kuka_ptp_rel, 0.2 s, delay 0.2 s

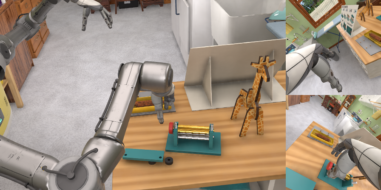R joints 67 51 -46 104 89 -70 -6, 662 -107 147, 1 0 -100, 36 93 0, 59, tips 12 13 134, 26 88 135, 6 89 136, -11 43 71. L joints 15 82 22 130 82 -96 40, 490 464 266, 0 0 -100, -100 0 0, 104, tips 9 10 133, 25 -112 135, 6 -113 135, -11 -113 131. Torso joints 643. Camera 510 -903 758, 10 83 -55, 98 -17 -8

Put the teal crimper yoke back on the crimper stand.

R: PTP_REL {A1 -2.71, A2 2.99, A3 0.98, A4 4.42, A5 0.00, A6 0.86, A7 0.87}
R: GRIP(59.6)
